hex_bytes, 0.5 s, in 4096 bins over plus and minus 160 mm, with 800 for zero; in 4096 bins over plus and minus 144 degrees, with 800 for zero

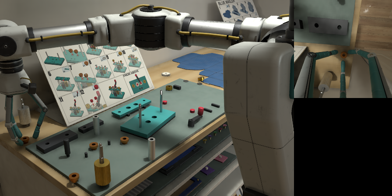R -356 468 794, 0 100 0, -92 0 -39, 40, tips 0 -26 200, 23 13 200, -23 13 200. Base. Camera 485, 0 40 92, 100 1 0

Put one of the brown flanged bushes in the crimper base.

82280C803800800800D7980084C7FC7BC7D37FE8437D67FF800800800
